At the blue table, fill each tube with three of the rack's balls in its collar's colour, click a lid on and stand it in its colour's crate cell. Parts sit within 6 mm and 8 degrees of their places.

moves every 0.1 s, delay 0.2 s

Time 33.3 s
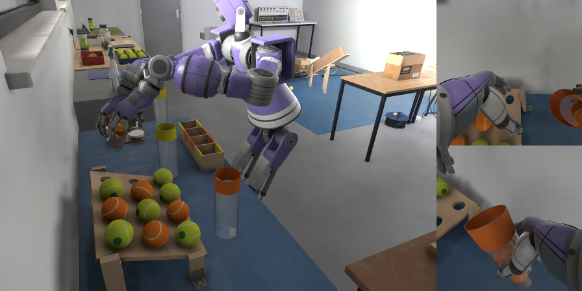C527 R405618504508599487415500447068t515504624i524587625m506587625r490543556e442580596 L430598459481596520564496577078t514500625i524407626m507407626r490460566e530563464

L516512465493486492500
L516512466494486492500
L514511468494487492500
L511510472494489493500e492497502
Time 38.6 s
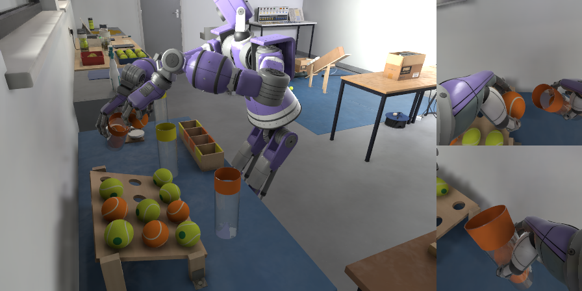C527 R404618504508599487415500447068t516504624i523587625m506587625r490543556e442579596 L430591476475590535575496566058t515491624i524418626m506418625r490457555e533563463

L480513517500504503500t501486499i499506499e485503504
L484516517t501483498i499507499m500508498e487503504
L489515514t502478497i499510499m500511498
L492513510t501479498
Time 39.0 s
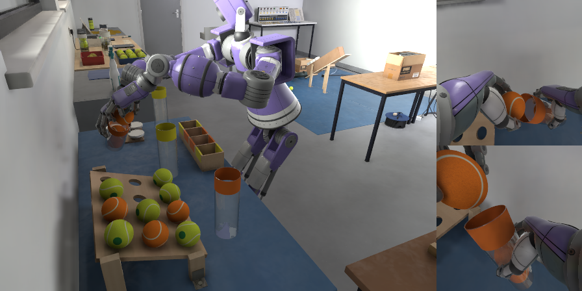C527 R404618504508599487415500447068t516504624i523587625m506587625r490543556e442580596 L419594483474588538582500557058t515491625i524418625m506418625r490457555e525565465

L496507505t501482498i499509499m500510498
Rt500533496 Lt501485499i499507500m500509499
Lt501487499i499506500m500507499
Lt501488499i499505500
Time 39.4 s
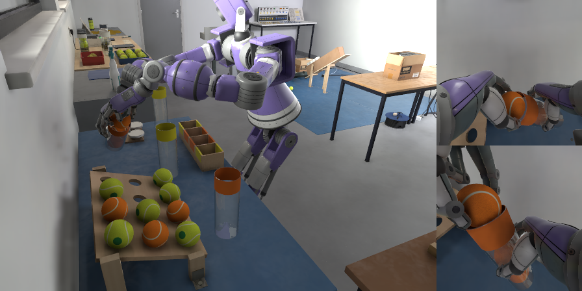C527 R404618504508599487415500447068t516504624i523587625m506587625r490543556e442579596 L416598487473588538582500557057t515490624i524419625m506418625r490457555e523567466

Lt501492500i500504500m500505499
Lt500497500i500502500m500502500
Lt499500500i500499500m500499500
Lt500501500
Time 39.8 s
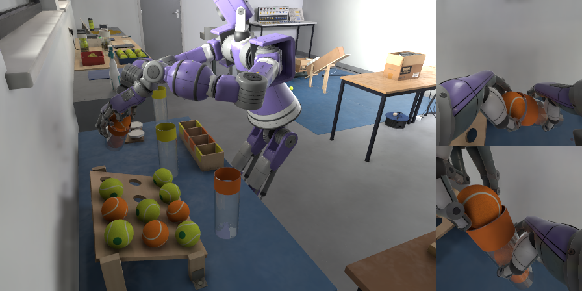C527 R405618504508599487415500447068t514504624i523587625m506587625r490543556e442579596 L416598487473588538582500557059t515492624i524418626m506418626r490457555e523567466

Li500498500m500498500
Lt500501500i500498500m500498500
Lt500504500i500494500m500494500r500501502
Lt500509500i500491500m500490500r500501505
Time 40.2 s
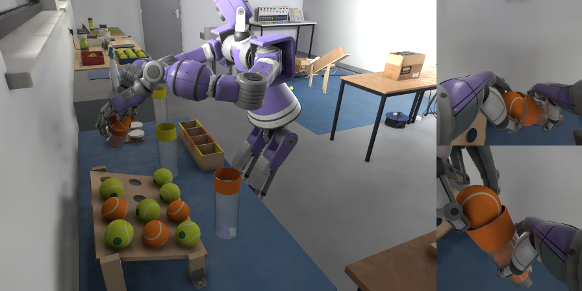C527 R405618504508599487415500447068t514504624i523587625m506587625r490543556e442579596 L416598487473588538582500557063t515494624i524416626m506415626r490457555e523567466

Lt500506500m500493500r500501506
Lr500501506
R500499501t503533496 Lt500499500r500501505
R498498506 L503496497r500501504
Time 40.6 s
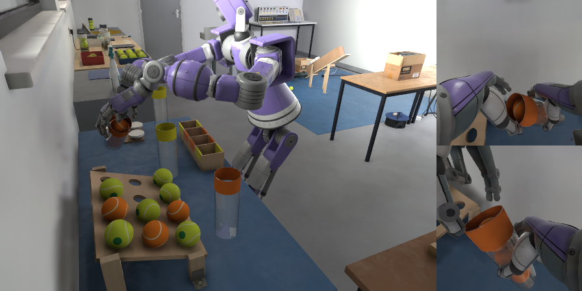C527 R404618504508599487415500447068t514504624i523587625m506587625r490543556e442579596 L416598487473588538582500557079t515500624i524407626m507407626r490459562e523567466

R495496514500501500500 L505491495500501500500
R491493527499503500500 L506488500498504500500
R487490538499504499500 L505491510497507499500t500503500i499497500m500496500
R483487548499505499500e487499543 L499501527495510499500t500507500i499493500m500493500
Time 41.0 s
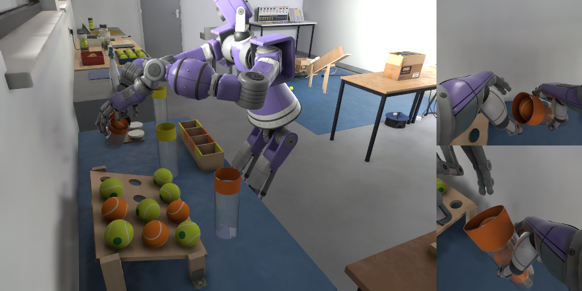C527 R403617510508599486414499449068t515504624i523587625m506587625r490543556e440580602 L418595486474589538583501555078t515500624i524407626m507407626r490460566e524566466

R482486550498505499500e489496545 L492512542494512499500i500494500
R481486552499505499500e492497546 L489519550493514499500
R482487552499505499500e495497544 L489519550493514500500m500499499
R482487551499505499500e498498543 L490520549493514500500
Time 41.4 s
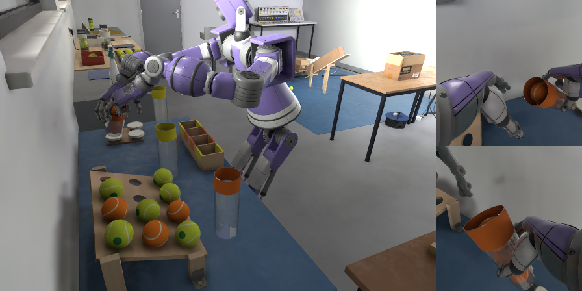C527 R395611531508598483410499455068t515504624i523587625m506587625r490543556e435580621 L416598501482592534592504540092t515507624i524400626m507400626r490460566e518566468

R481485553499505499500e500495543 L490519551493514499500
R481486553499505499500e502494541 L490520551493514499500
R482486551499505499500e504493539 L489518550493513500500
R482487552499505499500 L489520551493514499500
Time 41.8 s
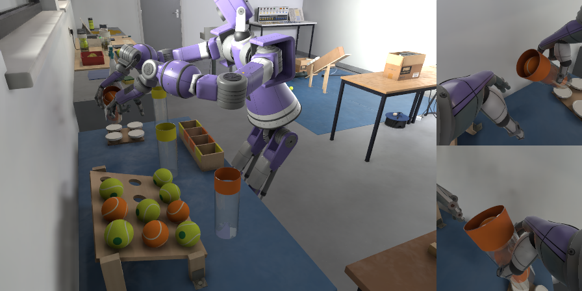C527 R387606553507598481407499462068t515504624i523587625m506587625r490543556e435578639 L412607522489596527598506520092t515507624i524400626m507400625r490460566e506569474

R482486551499504499500 L489519549493513499500
R482486552499505499500 L490519549493513500500
R482487552499505500500 L490519549493513500500e472503530
R482487551499505500500 L490519549493514499500e472502533
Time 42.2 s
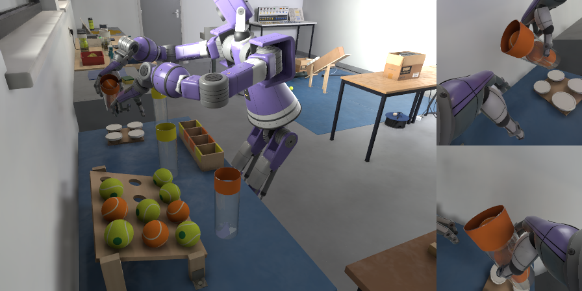C527 R380600575507597478405500469068t515504624i523587625m506587625r490543556e439576655 L408615543495598518600506499092t515507624i524400626m507400625r490460566e493572486

R482486552499505499500 L490518550493514500500e473503536
R483488548499505499500 L490519550494513500500e475505538
R485488543499505500500 L490519550494513500500e477504542
R489492532499503500500 L491518547494513499500
